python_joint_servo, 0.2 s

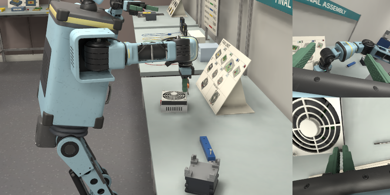R joints 101 -2 -104 64 -87 76 -99, 510 46 80, 0 0 -100, 27 96 0, 8. L joints 44 47 13 134 -79 64 2, 386 216 460, 49 -87 -7, -86 -49 14, 110. Torso joints 489. Base. Camera -220 -1513 756, 29 87 -39, 94 -33 -2
right.servo_j([1.758, -0.029, -1.817, 1.109, -1.520, 1.321, -1.723])
right.gripper.move(0.008)
left.servo_j([0.763, 0.815, 0.230, 2.339, -1.381, 1.118, 0.043])
left.gripper.move(0.110)
torso.move(0.489)
base.move(0.000, 0.000, 0.000)

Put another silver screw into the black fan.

right.servo_j([1.769, -0.034, -1.842, 1.108, -1.500, 1.305, -1.227])
right.gripper.move(0.000)
left.servo_j([0.765, 0.815, 0.230, 2.338, -1.380, 1.118, 0.043])
